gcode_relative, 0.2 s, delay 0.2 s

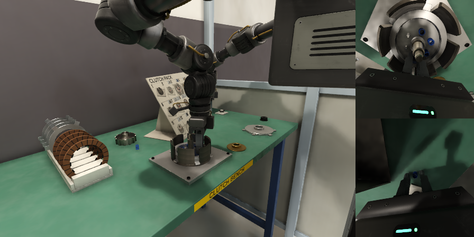R 581 -548 22, 0 0 -100, 42 -91 0, 26. L 351 13 44, 0 0 -100, 31 -95 0, 12. Base. Camera 71 524 328, 56 -78 -29, -82 -57 -4

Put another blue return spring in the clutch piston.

T1 G91 G1 X-0.6 Y0.0 Z-0.5
T2 G91 G1 X0.0 Y0.0 Z0.0 A0.0 B0.0 C0.0 S0.0
